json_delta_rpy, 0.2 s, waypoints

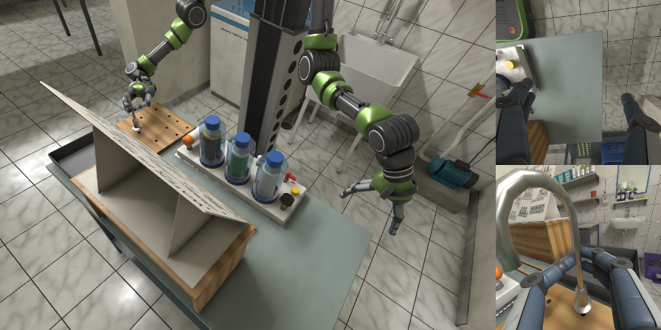R 568 -118 143, 81 59 0, 59 -81 0, 3, tips 0 -11 145, 12 9 146, -12 10 146. L 375 724 208, 0 -1 -100, 11 99 -1, 126, tips 0 75 145, 12 -73 147, -12 -73 147. Base. Camera 888 656 750, -54 -36 -76, -66 74 12

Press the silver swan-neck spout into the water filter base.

{"right": {"position": {"x": -0.3, "y": -0.1, "z": 3.5}, "rotation": {"roll": -0.4, "pitch": 0.0, "yaw": 0.2}, "grip": 0.00, "thumb": {"thumb_x": 0.0, "thumb_y": 11.4, "thumb_z": -5.0}, "index": {"index_x": 0.0, "index_y": -8.9, "index_z": -4.0}, "middle": {"middle_x": 0.0, "middle_y": -9.0, "middle_z": -3.3}}, "left": {"position": {"x": 0.3, "y": 1.0, "z": 0.6}, "rotation": {"roll": 0.2, "pitch": -0.1, "yaw": -0.5}, "thumb": {"thumb_x": 0.0, "thumb_y": -0.1, "thumb_z": 0.0}, "index": {"index_x": 0.0, "index_y": 0.1, "index_z": 0.1}, "middle": {"middle_x": 0.0, "middle_y": 0.1, "middle_z": 0.1}}, "base": {"forward": 0.0, "left": -0.1, "turn_left": 0.0}}
